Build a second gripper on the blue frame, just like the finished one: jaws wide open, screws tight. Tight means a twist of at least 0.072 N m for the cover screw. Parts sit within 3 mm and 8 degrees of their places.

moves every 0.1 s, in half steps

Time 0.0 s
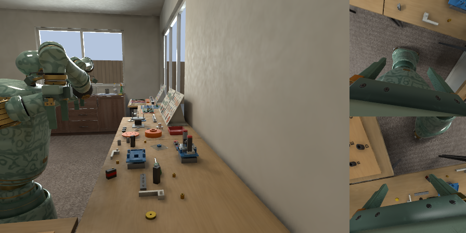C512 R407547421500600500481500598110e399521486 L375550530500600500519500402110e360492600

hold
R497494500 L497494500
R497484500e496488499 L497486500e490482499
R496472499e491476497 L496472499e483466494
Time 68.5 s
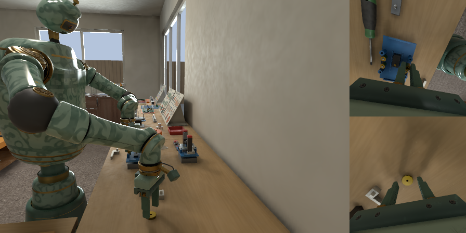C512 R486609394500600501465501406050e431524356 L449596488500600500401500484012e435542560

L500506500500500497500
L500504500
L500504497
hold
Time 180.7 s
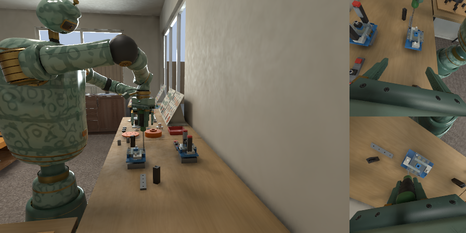C512 R467565487499600497429501571029e463486421 L457576543508571430401500489100e388523609

R499500499500612500500
R497500500500612500500
R497500500500612500500
R497500500500612500500
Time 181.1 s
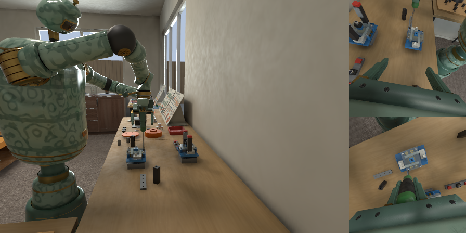C512 R467565487497600499505501600029e461478423 L457576543508571430401500489100e388523609

R497500500500614500500
R499500499500614500500
R499500499500612500500
R499500499500612500500
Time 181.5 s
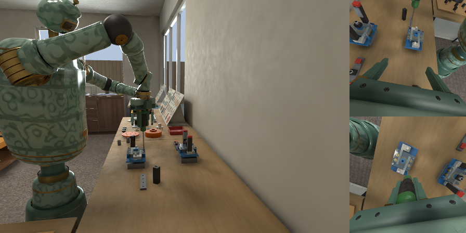C512 R467565487497600502578501563029e457470426 L457576543508571430401500489100e388523609

R499500499500604500500e466448543
R500500500500566500500
hold
R500498500500504500500
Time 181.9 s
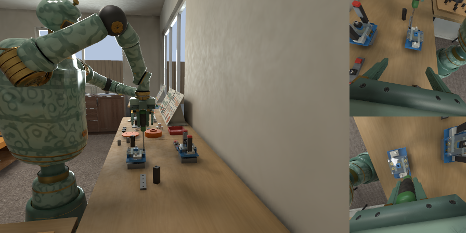C512 R467565487499600503598500517029e452463432 L457576543508571430401500489100e388523609

R500498497500500500500
hold
hold
hold
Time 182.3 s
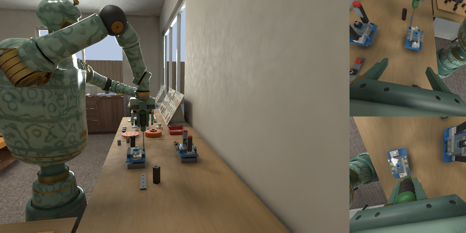C512 R467565487499600504599500517029e452463432 L457576543508571430401500489100e388523609

R500492500499472501500
R500484500497444500500
R500486500500422500500e515520476
R499492499500408500500e520530474
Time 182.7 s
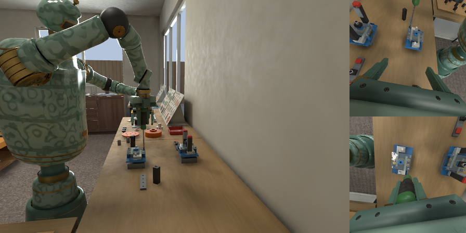C512 R467563487498600502581501558029e455465428 L457576543508571430401500489100e388523609

R500496500500402500500e520534474
R501498499500402500500
R500500500500402500500
R499500499500402500500
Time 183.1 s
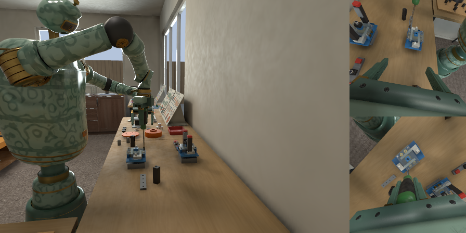C512 R467563487497600500522501598029e459473424 L457576543508571430401500489100e388523609

R499500499500402500500
R500500500499408501500
R500502500499442501500
R499500501500480500500
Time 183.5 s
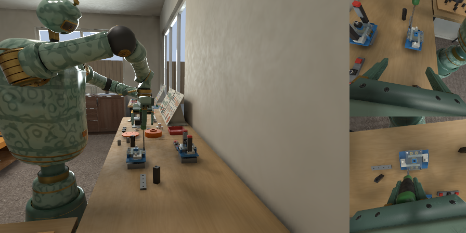C512 R467563487497600498469501595029e461480422 L457576543508571430401500489100e388523609

hold
hold
R499500499
hold
R499506499
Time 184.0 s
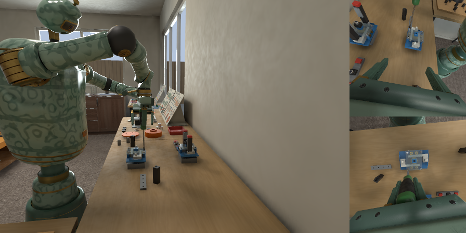C512 R467563487497600498469501595029e461480421 L457576543508571430401500489100e388523609

R500516500
R500516500501514501500
R499506499501534501500
R499500499500536500500
